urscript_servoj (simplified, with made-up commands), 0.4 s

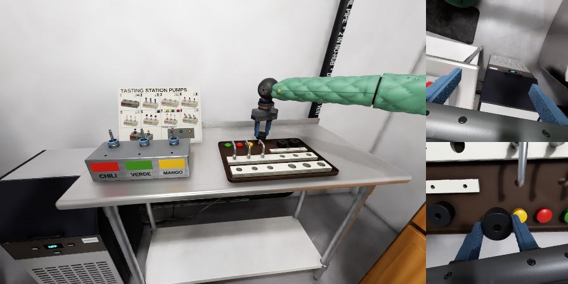R joints 115 46 -115 90 -73 84 -152, 855 -319 1011, 0 0 -100, -20 98 0, 46. L joints 18 113 6 121 122 -98 31, 485 515 1201, 0 0 -100, 0 100 0, 110. Torso joints 556. Base. Head -6 27. Camera 150 -8 1344, 88 -9 -46, -10 -99 0
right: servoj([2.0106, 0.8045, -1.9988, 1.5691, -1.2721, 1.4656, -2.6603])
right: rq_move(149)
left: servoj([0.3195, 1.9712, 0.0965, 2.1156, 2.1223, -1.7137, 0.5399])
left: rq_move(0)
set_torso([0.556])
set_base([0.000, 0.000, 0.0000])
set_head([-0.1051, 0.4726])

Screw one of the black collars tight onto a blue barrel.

right: servoj([2.0376, 0.7138, -1.9481, 1.5984, -1.2311, 1.5015, -2.5925])
right: rq_move(172)
left: servoj([0.3192, 1.9719, 0.0974, 2.1161, 2.1230, -1.7134, 0.5405])
set_base([0.000, 0.000, -0.0001])
set_head([-0.1023, 0.4720])
